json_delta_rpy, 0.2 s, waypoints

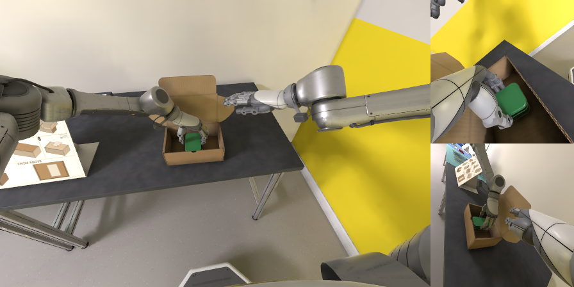R 546 -200 1071, 16 15 -98, 66 72 22, 40, tips 30 104 102, 29 155 104, 5 166 110, -19 156 105. L 635 5 915, 0 0 -100, 3 100 0, 65, tips 12 -9 134, 25 -90 136, 6 -91 136, -11 -91 132. Base. Camera 134 -14 1453, 66 -10 -75, -15 -99 0

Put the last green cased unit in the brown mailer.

{"right": {"position": {"x": 6.2, "y": 30.5, "z": 32.3}, "rotation": {"roll": 3.3, "pitch": -2.3, "yaw": -5.1}, "thumb": {"thumb_x": 0.5, "thumb_y": 0.1, "thumb_z": -0.1}, "index": {"index_x": 0.0, "index_y": 0.1, "index_z": -0.1}, "middle": {"middle_x": 0.0, "middle_y": -0.4, "middle_z": -0.1}, "ring": {"ring_x": 0.2, "ring_y": -0.4, "ring_z": -0.5}}, "left": {"position": {"x": -1.5, "y": 0.6, "z": 12.9}, "grip": 0.70, "thumb": {"thumb_x": -1.0, "thumb_y": 5.0, "thumb_z": 0.0}, "index": {"index_x": 0.0, "index_y": -6.0, "index_z": 0.0}, "middle": {"middle_x": 0.0, "middle_y": -6.0, "middle_z": 0.0}, "ring": {"ring_x": 0.0, "ring_y": -6.0, "ring_z": 0.0}}}
